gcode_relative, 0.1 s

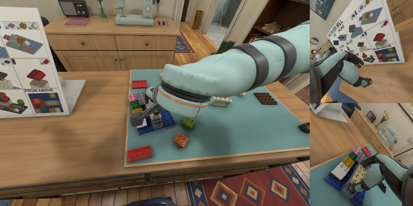R 457 -47 55, -1 2 -100, 98 18 -1, 59, tips 12 3 104, 17 75 105, 3 76 105. L 437 321 151, 0 0 -100, -77 -64 0, 44, tips 12 -11 104, 18 -67 105, 3 -67 105. Base. Head -9 32. Camera 251 -12 345, 63 -13 -77, -14 -99 5

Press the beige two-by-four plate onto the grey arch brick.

T1 G91 G1 X0.8 Y-0.6 Z-1.5 A-0.6 B-0.4 C0.5 S44.4
T2 G91 G1 X0.0 Y0.0 Z0.0 A0.0 B0.0 C0.0 S44.2
